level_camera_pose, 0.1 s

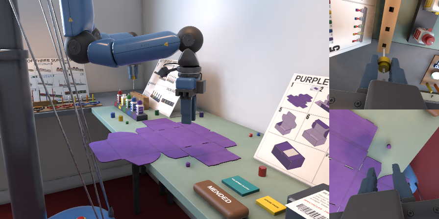R 69 220 777, 0 100 0, -39 0 -92, 30. L -188 203 1634, 0 100 0, -89 0 -45, 23. Base. Camera 366, 0 24 97, 100 1 0
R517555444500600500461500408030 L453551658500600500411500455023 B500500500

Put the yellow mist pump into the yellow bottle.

L453550658500600500411500455000
